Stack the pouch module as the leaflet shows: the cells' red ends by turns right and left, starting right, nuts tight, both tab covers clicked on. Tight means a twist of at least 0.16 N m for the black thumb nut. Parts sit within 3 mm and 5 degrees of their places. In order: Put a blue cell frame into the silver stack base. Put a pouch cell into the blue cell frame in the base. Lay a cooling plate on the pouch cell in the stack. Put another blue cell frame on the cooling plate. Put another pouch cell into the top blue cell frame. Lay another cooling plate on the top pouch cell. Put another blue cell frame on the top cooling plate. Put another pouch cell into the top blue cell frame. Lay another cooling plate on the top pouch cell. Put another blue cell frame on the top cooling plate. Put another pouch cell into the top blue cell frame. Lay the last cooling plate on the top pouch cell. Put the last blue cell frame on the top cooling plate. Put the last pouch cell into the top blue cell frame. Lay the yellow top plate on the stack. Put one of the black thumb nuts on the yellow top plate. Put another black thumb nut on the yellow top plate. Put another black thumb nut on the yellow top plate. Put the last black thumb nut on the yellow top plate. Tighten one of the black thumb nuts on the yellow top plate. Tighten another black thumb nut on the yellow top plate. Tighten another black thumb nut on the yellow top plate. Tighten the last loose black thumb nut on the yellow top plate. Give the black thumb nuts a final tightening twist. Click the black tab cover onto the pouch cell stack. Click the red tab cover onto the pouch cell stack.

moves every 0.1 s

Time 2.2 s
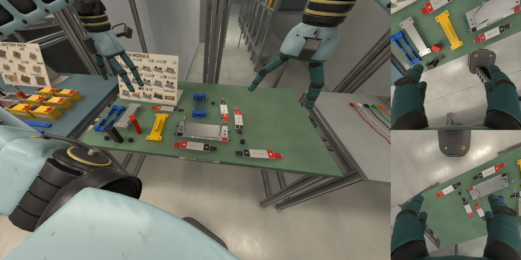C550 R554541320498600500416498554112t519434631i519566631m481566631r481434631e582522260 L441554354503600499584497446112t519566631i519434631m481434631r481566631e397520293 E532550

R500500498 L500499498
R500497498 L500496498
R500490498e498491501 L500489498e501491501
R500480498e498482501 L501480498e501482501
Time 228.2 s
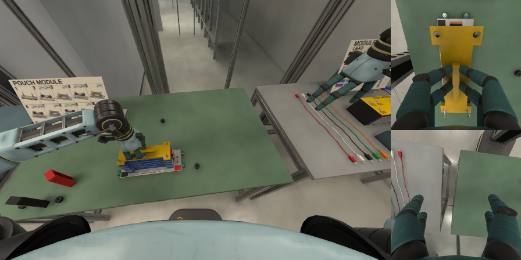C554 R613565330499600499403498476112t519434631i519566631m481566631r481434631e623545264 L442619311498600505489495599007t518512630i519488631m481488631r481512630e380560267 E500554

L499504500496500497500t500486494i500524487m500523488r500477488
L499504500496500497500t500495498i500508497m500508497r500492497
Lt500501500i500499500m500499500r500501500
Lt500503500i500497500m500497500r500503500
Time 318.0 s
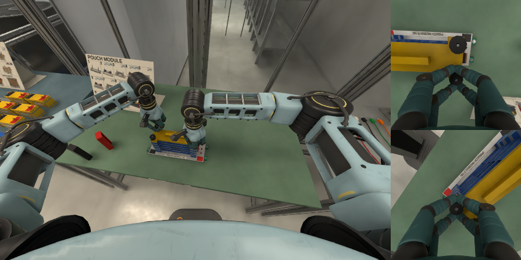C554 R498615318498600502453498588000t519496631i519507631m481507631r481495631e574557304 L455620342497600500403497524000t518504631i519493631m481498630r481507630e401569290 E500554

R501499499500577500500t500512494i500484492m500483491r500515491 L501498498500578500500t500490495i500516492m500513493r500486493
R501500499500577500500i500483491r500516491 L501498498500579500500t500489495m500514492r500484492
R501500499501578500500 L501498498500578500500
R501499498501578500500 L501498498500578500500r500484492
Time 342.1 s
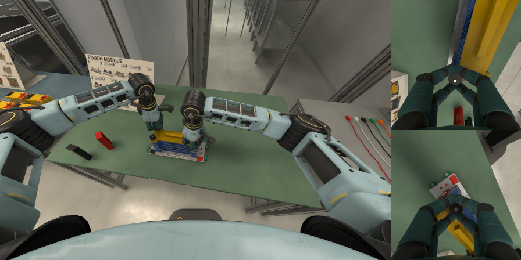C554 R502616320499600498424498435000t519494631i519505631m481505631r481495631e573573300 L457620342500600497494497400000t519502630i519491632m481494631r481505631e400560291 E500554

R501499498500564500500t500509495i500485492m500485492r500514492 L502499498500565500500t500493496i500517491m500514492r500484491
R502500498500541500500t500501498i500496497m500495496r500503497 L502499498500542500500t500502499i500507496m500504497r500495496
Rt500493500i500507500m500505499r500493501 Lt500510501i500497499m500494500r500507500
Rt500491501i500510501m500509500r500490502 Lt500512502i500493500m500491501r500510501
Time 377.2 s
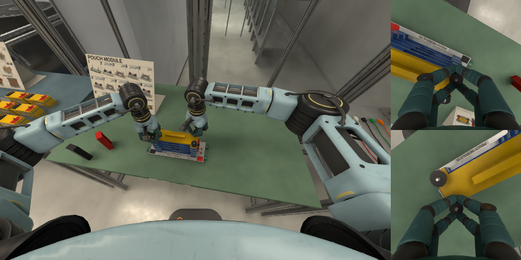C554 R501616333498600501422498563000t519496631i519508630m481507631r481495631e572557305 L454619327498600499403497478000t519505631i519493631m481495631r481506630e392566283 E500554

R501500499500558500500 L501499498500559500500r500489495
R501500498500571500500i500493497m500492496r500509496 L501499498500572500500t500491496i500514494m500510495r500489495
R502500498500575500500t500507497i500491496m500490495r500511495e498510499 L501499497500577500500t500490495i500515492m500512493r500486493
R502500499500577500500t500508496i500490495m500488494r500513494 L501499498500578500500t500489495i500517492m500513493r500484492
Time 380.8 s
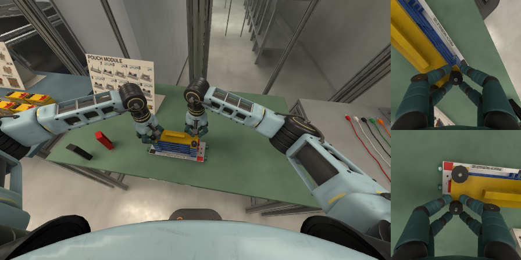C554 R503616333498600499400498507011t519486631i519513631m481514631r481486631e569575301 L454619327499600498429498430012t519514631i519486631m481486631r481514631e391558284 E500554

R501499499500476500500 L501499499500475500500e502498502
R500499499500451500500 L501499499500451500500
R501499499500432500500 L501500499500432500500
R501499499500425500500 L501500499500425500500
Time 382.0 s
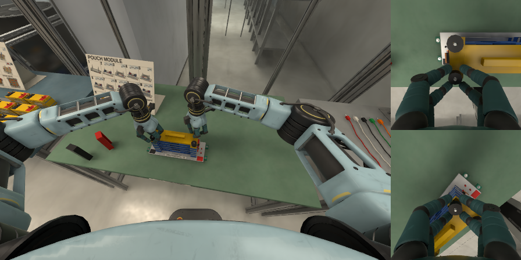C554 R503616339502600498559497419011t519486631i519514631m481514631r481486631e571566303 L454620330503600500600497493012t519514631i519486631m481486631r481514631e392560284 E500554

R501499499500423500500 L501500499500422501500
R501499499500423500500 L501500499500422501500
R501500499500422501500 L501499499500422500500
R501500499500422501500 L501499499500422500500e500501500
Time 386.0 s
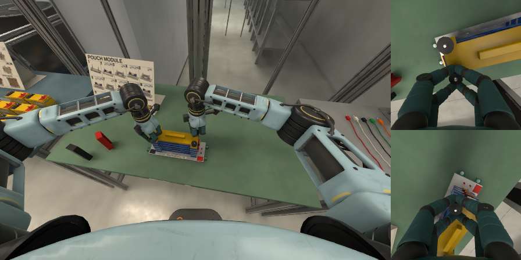C554 R504616338501600498515498401000t519495631i519506631m481506630r481495630e571567303 L455620329502600499585498448000t519504630i519493631m481496631r481507631e392559284 E500554

R502499499500577500500 L501499498500578500500
R502499499500577500500 L501499498500578500500
R502499499500578500500 L501499498500578500500
R501499499500578500500 L501499498500578500500
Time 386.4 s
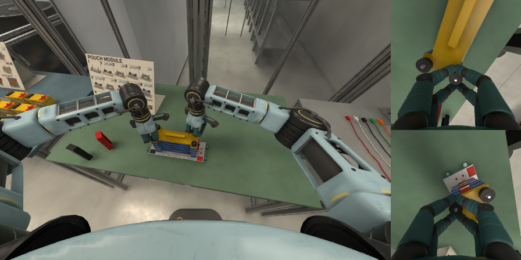C554 R505616335499600498434498425000t519495631i519506631m481506630r481495630e571569302 L455620328501600498514498401000t519504630i519493631m481496631r481507631e392558284 E500554

R501500499500578500500 L501499498500579500500
R501499499500577500500e496514495 L501499498500579500500
R502500499500564500500t500510495i500485492m500487493r500512494 L501499498500565500500t499492496i500515493m500514493r500485493
R502500499500541500500t500503498i500494496m500495497r500503498 L501500499500542500500t499499498i500506496m500504496r500494496
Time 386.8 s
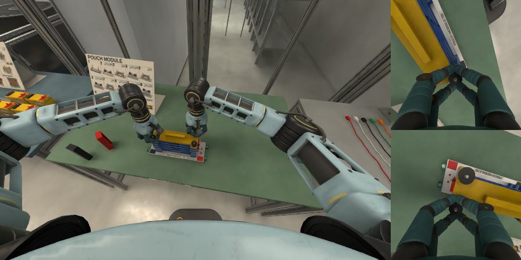C554 R503616333498600499400498496000t519495631i519506631m481507630r481495630e570573301 L454620327499600498437498422000t519504630i519493631m481496631r481507631e391558284 E500554

R502500498500520500500t500494499i500505499m500504499r500494500 Lt500507500i500497499m500494499r500503499
Rt499491500i500508500m500507501r500491501 Lt500510500i500493500m500490500r500507500
Lt500508501
Rt500496501i500506501m500505501r500494501 Li500495501m500492502
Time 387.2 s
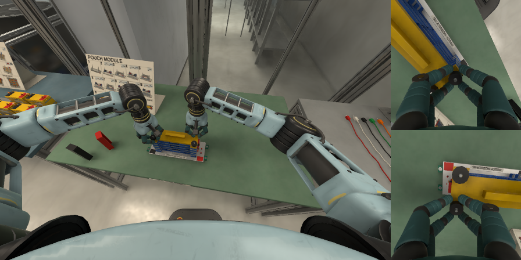C554 R503616333498600499400498507010t518487631i519512631m481512631r481488631e569574301 L454620327499600498429498430010t519513631i519487631m481488631r481513631e391558284 E500554

Lm500496501
Ri500501500 Lm500499500
hold
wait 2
R501500499500476500500 L501499499500475501500
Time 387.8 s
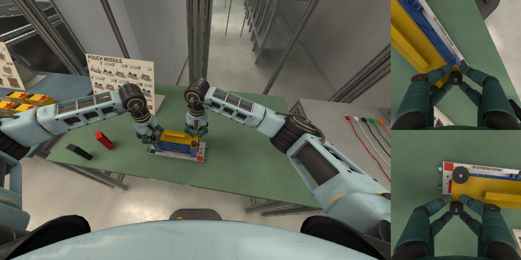C554 R503616333498600499400498505012t519486631i519514631m481514631r481486631e569574301 L454620327499600498430498429011t519514631i519486631m481486631r481514631e391558284 E500554

R501500499500451500500 L502499499500451500500e503499503
R501499500501432500500 L502499499500432500500
R501499499500426500500 L501499499500425500500
R501499499500424500500 L501499499500422500500
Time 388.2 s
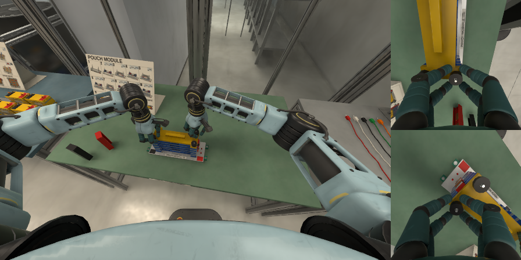C554 R505616335499600498422498438012t519486631i519514631m481514631r481486631e570572302 L455620328501600497496497400011t519514631i519486631m481486631r481514631e392558284 E500554

R501499499500423500500 L501500498500422500500
R501499500500422500500 L501500498500422500500
R501500500500422500500 L501499499500422500500
R501500499500422500500 L501499499500421500500
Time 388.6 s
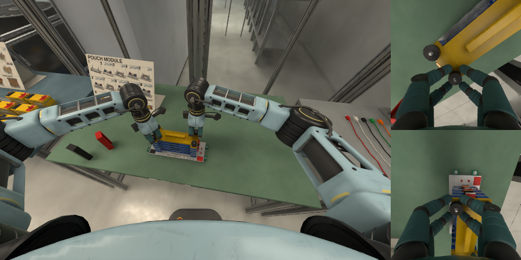C554 R504616338501600498498498400012t519486631i519514631m481514631r481486631e571568303 L455620329503600498574497433011t519514631i519486631m481486631r481514631e392560284 E500554

R501500498500423500500 L501499499500421500500e502503501
R501499499500423501500 L501500499500422500500
R501499499500423500500 L500500499500422501500
R501499499500422500500 L500500499500422501500
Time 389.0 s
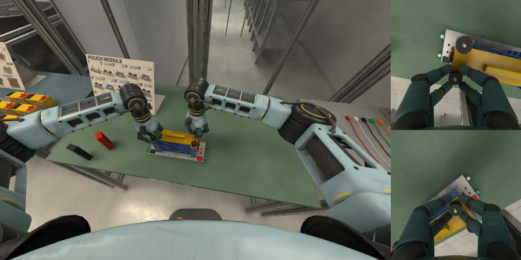C554 R502616339502600499575498434012t519486631i519514631m481514631r481486631e571565303 L454620330503600500599497516011t519514631i519486631m481486631r481514631e392561284 E500554

R501499498500422500500 L501499499500422501500
R501499498500422500500 L501499499500422500500e501501501
R501499499500423501500 L501500498500422500500
R500499499500423501500 L501500498500421500500
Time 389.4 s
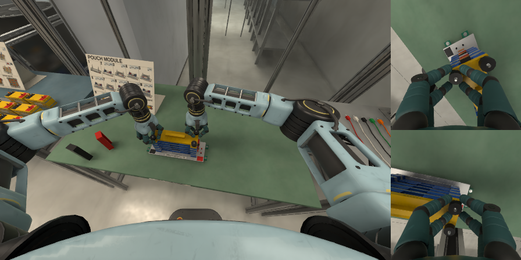C554 R500616338502600501599498516012t519486631i519514631m481514631r481486631e571562304 L453620330501600502551498586011t519514631i519486631m481486631r481514631e392561284 E500554

R500499499500423500500 L501500498500421501500
R500499499500422500500 L501499498500421501500
R501498499500422500500 L501499499500422501500
R501499499500422500500 L501499499500422500500
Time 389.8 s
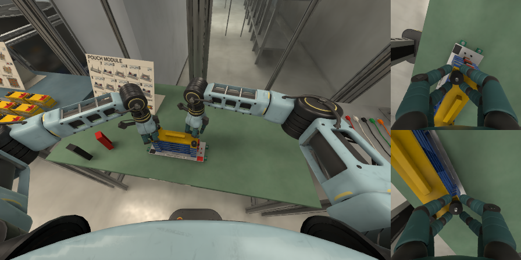C554 R498616336501600502551498586012t519486631i519514631m481514631r481486631e571560304 L452620328498600502465498594011t519514631i519486631m481486631r481514631e392563283 E500554

R502499499500423500500 L501499499500422500500
R501499499500423500500 L501499499500422500500
R501499498500423500500t500506500i500495500m500495500r500505500 L501499499500422500500t500495500i500505500m500504500r500496500
R501500499500422500500 L501499499500422500500e502502501
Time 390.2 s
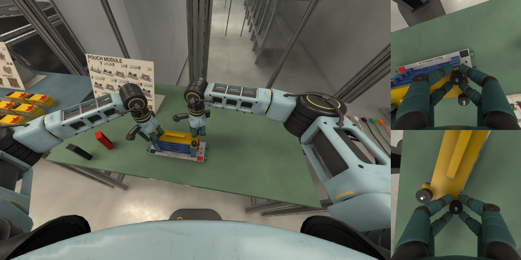C554 R500616333499600502467497594007t519489631i519512631m481512631r481488631e572558305 L453620327497600500405498532007t519511631i519488631m481487631r481512631e392565283 E500554

R501500499500426500500t500506500m500495500 L501500499500425500500t500495500m500504500r500496500
R501499500500446500500t500506500i500495500m500495500r500505500 L500500499500446500500t500495500i500505500m500504500r500496500
R501499499i500495500m500495500r500505500 L500500498500470500500t500495500i500505500m500504500r500501500
Rt499500500i500501500m500495500r500505500 L501499498500488500500i500505500m500504500
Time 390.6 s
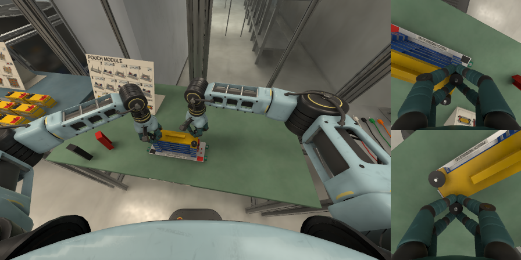C554 R501616333498600501421497561000t519494632i519508632m481507631r481493631e572557305 L454620327498600499403498476000t519506631i519492631m481491631r481509631e392566283 E500554

Rt499504498i500495498m500496498r500504498 L501499499m500505500
Rt500509496i500488495m500490495r500510495 Lt500496498i500507497m500506497r500494498
Ri500488495 Lt500491496i500513494m500512494r500486495
R501500499500513500500t500509496i500487494m500488494r500511495 L501500499500513500500t500488494i500518490m500516491r500481492
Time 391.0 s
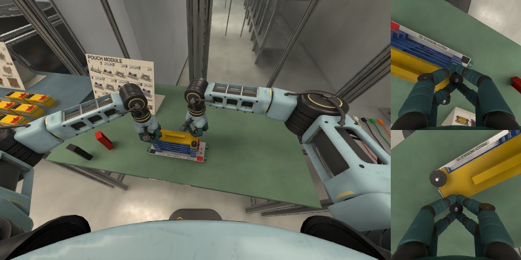C554 R501616333498600501421498561000t519496631i519507631m481506631r481494630e572557305 L454620327498600498403498475000t519505631i519494631m481495630r481507630e392566283 E500554

R501500499500536500500 L501499498500537500500t500490495i500515492m500512494r500486494
R501500499500558500500 L502499498500559500500t500494497i500510495m500507497r500493497
R501500499500571500500t499510496i500487494m500488494r500511495 L502499498500572500500t500493496i500511494m500508496r500491496
R501500499500576500500t500511495i500485493m500486493r500513494 L502499498500577500500t500491496i500513493m500510495r500489495
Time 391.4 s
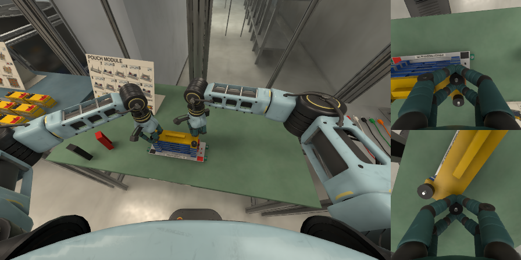C554 R500616333499600502471498596000t519496631i519507631m481506631r481494630e572558305 L453620327498600500407498536000t519505631i519494631m481495630r481507630e392565283 E500554

R501500499500577500500t500512494i500484492m500484492r500514492 L502499498500578500500t500490495i500515492m500512494r500487494
R501500499500577500500i500483491r500515492 L501499498500579500500t500489495i500516492m500513493r500486493
R502500499501577500500e500511498 L501499499500579500500i500517491m500514492r500485492
R502500499501578500500 L501499499500579500500m500514493
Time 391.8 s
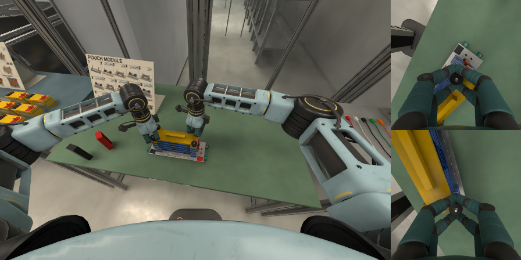C554 R499616336501600502554498584000t519496631i519507631m481506631r481495630e571560304 L452620328499600502469498595000t519504631i519494631m481496630r481507630e392564283 E500554

R501500499501578500500 L501499499501579500500e500493502
R501500499500578500500 L501499499501579500500r500485493
R501499498500578500500 L501499499500579500500
R501499498500578500500 L501499499500579500500
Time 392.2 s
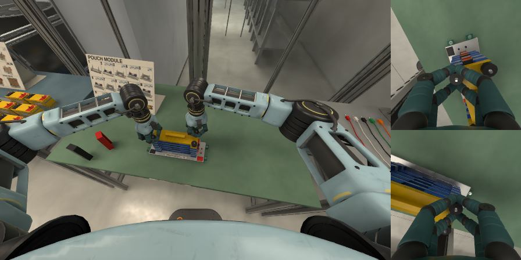C554 R500616338502600500599498511000t519496631i519507631m481506631r481495630e571563304 L453620330501600502554498584000t519504631i519494631m481496630r481507630e392562284 E500554

R501499498501577500500 L502499499500578500500
R501499499501577500500 L502499499500578500500
R501499499500577500500 L501499499500578500500
R501499499500578500500 L501499499500579500500
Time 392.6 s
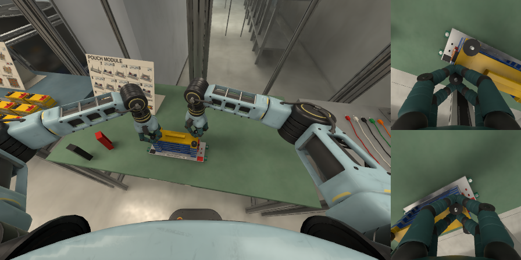C554 R502616339502600499573498431000t519496631i519507631m481506631r481495630e571565303 L454620330502600501599498511000t519504631i519493631m481495630r481506630e392561284 E500554

R501499499500578500500 L501499499500579499500
R501499499500578500500 L502498499500579499500e500493502
R502499499500578500500 L502498499500578500500
R502498499500578500500 L502498498500578500500
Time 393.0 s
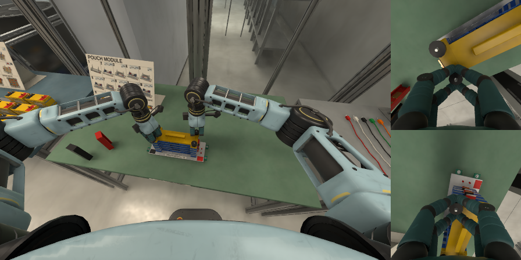C554 R504616337500600498493498400000t519496631i519507631m481506631r481495630e571568303 L455620329502600499572498430000t519504631i519493631m481495630r481506630e392559284 E500554

R502499499500578500500 L501498498500578500500
R502499498500578500500 L501498498500579500500
R502499498500577500500 L501499499500579500500
R502499498500577500500 L501499498500579500500
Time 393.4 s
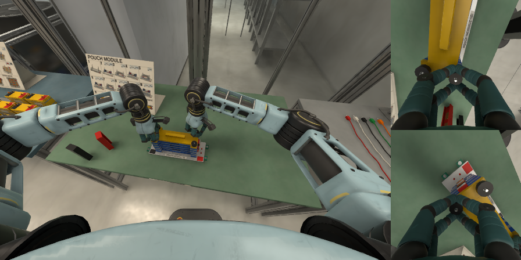C554 R505616335498600498419498441000t519496631i519507631m481506631r481495630e571571302 L455620328500600497491497400000t519504631i519493631m481495630r481506630e392558284 E500554

R502499499500577500500 L501499498500578500500
R502499499500565500500t499509495i500485493m500486493r500513494 L501499497500565500500t500491495i500515492m500512493r500487493
R502499499500542500500t499502497i500494496m500494496r500504497 L502499497500542500500t500499498i500507496m500504497r500495497
Rt499493499i500504499m500504499r500495500 Lt500507500i500496499m500494500r500504500
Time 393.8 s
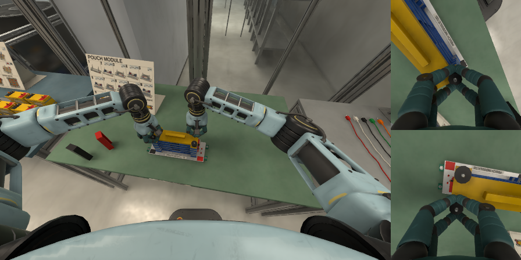C554 R504616333498600499400498504000t519494631i519507630m481507631r481495630e570574301 L454620327499600498431498427000t519505630i519493631m481495630r481507630e392558284 E500554

Rt500491500i500507500m500507500r500491501 Lt500509501i500493500m500491501r500507501
Ri500507501 L502499498
R501500499i500507502m500505501 Lm500492502
R501500499i500504501 Lt500502500m500493501
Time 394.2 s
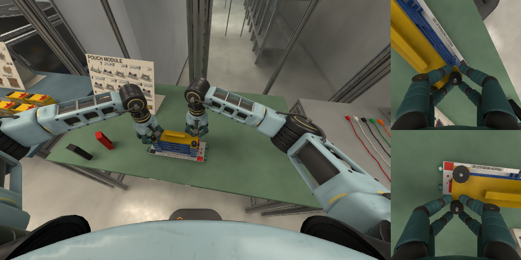C554 R503616333498600499400498507011t519487631i519514631m481513631r481487631e570574301 L454620327499600498429498430010t519513631i519487631m481487631r481513631e391558284 E500554

Ri500501500 L501500499
Lm500498500r500501500
Lm500501500
Lm500502500
Lm500502500
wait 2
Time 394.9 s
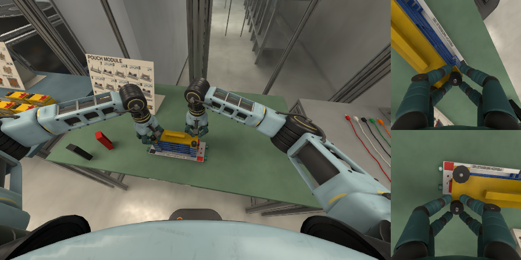C554 R503616333498600499400498507012t519486631i519514631m481514631r481486631e570574301 L454620327499600498429498430012t519514631i519486631m481485631r481514631e391558284 E500554

R501500499500476500500 L501499499500476500500e502499502
R501500498500451500500 L500499499500451500500
R501499499500432500500 L500499500500432500500
R500499499500425500500 L501500500500425500500
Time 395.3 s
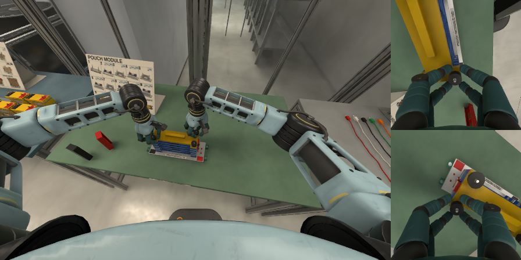C554 R505616334499600498410498456012t519486631i519514631m481514631r481486631e570572301 L455620327500600497474497404012t519514631i519486631m481486631r481514631e391558284 E500554

R500499499500424500500 L501499500500422500500
R500500499500423500500 L501499499500422500500
R501500499500423500500 L501499499500422500500e501501501
R501500499500422500500 L501500499500422500500
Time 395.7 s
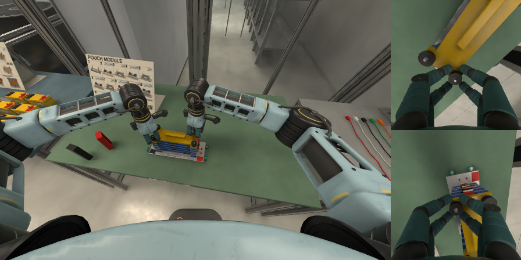C554 R505616337500600498476498403012t519486631i519514631m481514631r481486631e571568303 L455620329502600498557497418012t519514631i519486631m481486631r481514631e392559284 E500554

R501499499500422500500 L501500499500422501500
R501499499500422501500 L501499499500421501500
R501499499500423501500 L501499498500421500500
R502500499500423500500 L501499498500422500500
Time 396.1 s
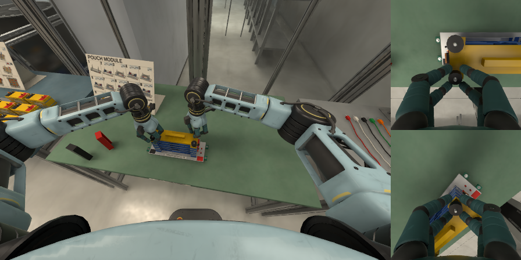C554 R503616339502600498559498419012t519486631i519514631m481514631r481486631e571565303 L454620330503600500600497493012t519514631i519486631m481486631r481514631e392560284 E500554

R501499499500423500500 L501499498500422500500
R501499499500422500500 L501500498500422501500
R501499499500422500500 L501500499500422501500e501501501
R501499499500422501500 L500500499500422501500
